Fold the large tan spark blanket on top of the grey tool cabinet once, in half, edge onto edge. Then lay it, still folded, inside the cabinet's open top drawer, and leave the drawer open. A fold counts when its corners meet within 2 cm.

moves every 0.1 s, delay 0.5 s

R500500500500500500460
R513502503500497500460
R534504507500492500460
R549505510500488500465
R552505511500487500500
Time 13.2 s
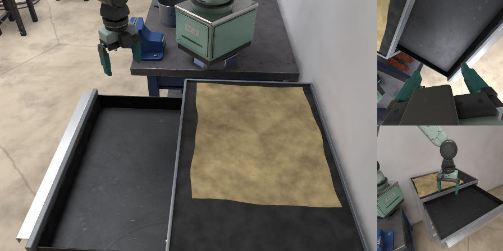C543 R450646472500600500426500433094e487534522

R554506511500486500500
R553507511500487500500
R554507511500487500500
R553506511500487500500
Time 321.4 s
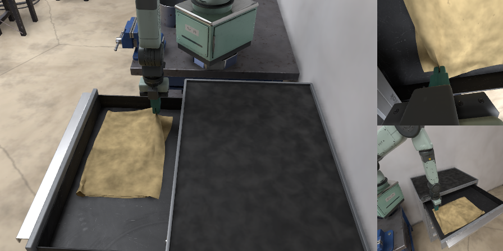C543 R470701485500600500400500504002e476562501

R503514500
R502510500
R502506500
R501503500
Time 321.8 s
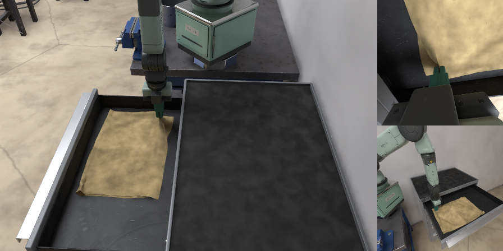C543 R473706484502600501400502505002e477566499

hold
hold
R500502500499500500526
R501503500
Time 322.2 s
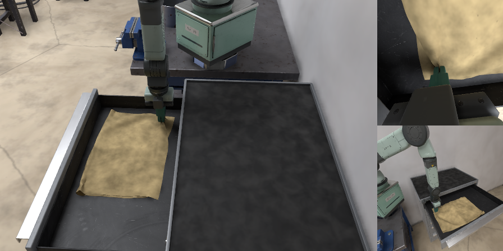C543 R475711484502600501400502505002e477571496

R503503500500500500500
R504502500
R505502500
R505502500
R505502500500500500497
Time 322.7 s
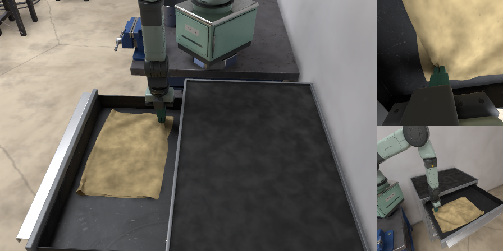C543 R475712484502600500400502505002e478572495

R504501500
R502495499500500499496
R500486497
R494476493500500500503
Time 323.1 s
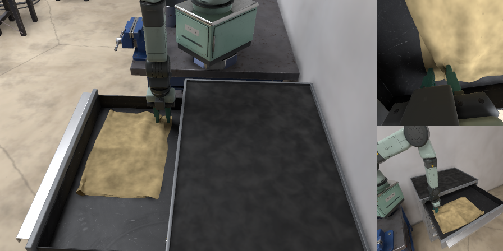C543 R476712484501600500400501505029e479572494

R490471490
R492479492
hold
hold
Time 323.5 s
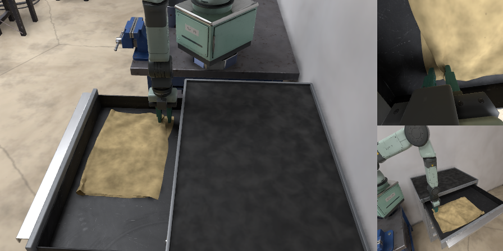C543 R477712484501600500400501504025e480571494

hold
hold
hold
R500507510500500500493
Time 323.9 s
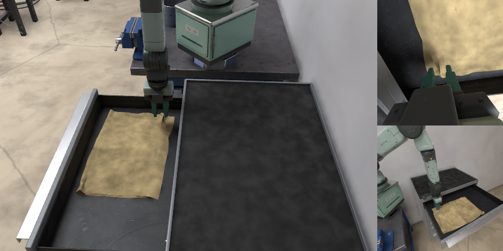C543 R474701481501600500400501504028e478563500

R500513520
R500516521500500501500
R499516514500500501504
R500516507
R499514502
R500511500
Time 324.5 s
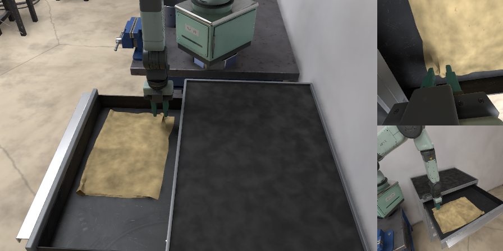C543 R474702482501600500400501504028e478564499

R500508500
R500504500500500500497
R500502500500500500490
R500503500500500500505
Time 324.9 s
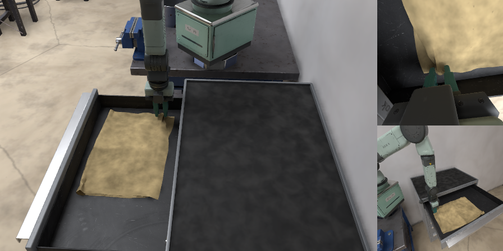C543 R474708488501600500400501505021e478569496

R500502501500500500509
hold
hold
R501502500
